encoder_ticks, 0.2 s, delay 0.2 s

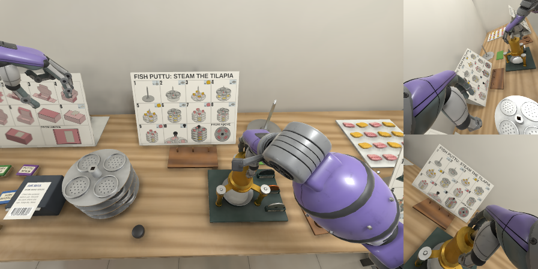R joints 31 34 -36 139 15 -102 48, 369 -121 214, 4 0 -100, 100 3 4, 61, tips 16 9 124, 24 85 126, 6 85 126, -10 43 56. L joints 103 77 -83 92 113 -70 -37, 449 356 364, 0 0 -100, -64 77 0, 52, tips 15 -13 125, 24 -80 125, 6 -80 125, -10 -40 66. Torso joints 527. Base. Head 0 48. Camera 97 0 621, 67 0 -74, 0 -100 0
2396,2436,1637,3631,2213,891,2598,61,16,9,124,24,85,126,6,85,126,-10,43,56,3224,2929,1103,3098,3333,1256,1622,52,15,-13,125,24,-80,125,6,-80,125,-10,-40,66,527,0,0,2048,2047,2595

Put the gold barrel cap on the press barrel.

2402,2531,1679,3586,2448,1075,2373,68,16,5,124,24,89,126,6,89,126,-10,42,56,3225,2929,1104,3099,3332,1256,1624,52,15,-13,125,24,-79,125,6,-80,125,-10,-40,66,527,0,0,2048,2047,2594
